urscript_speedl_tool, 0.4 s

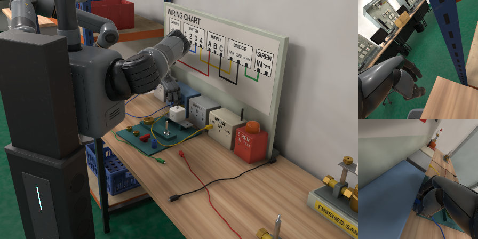R -12 686 1537, 9 99 5, 53 -1 -85, 9, tips 16 34 123, 25 61 124, 6 59 124, -13 40 65. L -387 568 1547, 0 100 -1, 100 0 -6, 26, tips 17 -26 124, 25 -68 125, 6 -68 125, -13 -40 66. Base. Camera 747, 1 45 89, 100 -2 0

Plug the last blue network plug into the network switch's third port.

speedl(in_tool([0.014, -0.004, 0.001, 0.01, 0.02, 0.00]), a=5) # right
rq_move(255) # right
set_thumb([0.004, 0.024, -0.018]) # right
set_index([-0.003, -0.018, -0.007]) # right
set_middle([0.000, -0.016, -0.008]) # right
set_ring([0.000, 0.000, -0.008]) # right
speedl(in_tool([0.000, 0.000, 0.000, 0.00, 0.00, 0.00]), a=5) # left
rq_move(187) # left
set_thumb([0.000, 0.000, 0.000]) # left
set_index([0.000, 0.000, 0.000]) # left
set_middle([0.000, 0.000, 0.000]) # left
set_ring([0.000, 0.000, 0.000]) # left
set_base([0.000, 0.000, 0.000])
